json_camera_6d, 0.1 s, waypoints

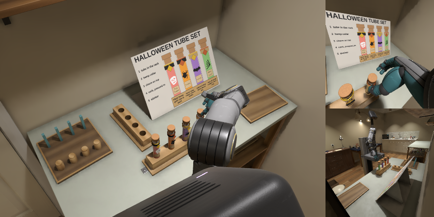R 159 0 1026, -47 56 69, 32 -61 72, 44, tips 13 11 105, 20 68 105, 5 68 105. Base. Camera 960, 0 -67 -74
{"arm": {"position": [0.159, 0.000, 1.026], "rotation": [-0.822, -0.559, -0.107, 0.324, -0.615, 0.719], "gripper": 0.044, "thumb": [0.013, 0.011, 0.105], "index": [0.020, 0.068, 0.105], "middle": [0.005, 0.068, 0.105]}, "base": [0.000, 0.000, 0.000]}

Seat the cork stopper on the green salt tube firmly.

{"arm": {"position": [0.148, -0.005, 1.036], "rotation": [-0.998, 0.029, -0.064, -0.064, -0.741, 0.669], "gripper": 0.044, "thumb": [0.013, 0.011, 0.105], "index": [0.020, 0.068, 0.105], "middle": [0.005, 0.067, 0.105]}, "base": [0.000, -0.001, 0.000]}
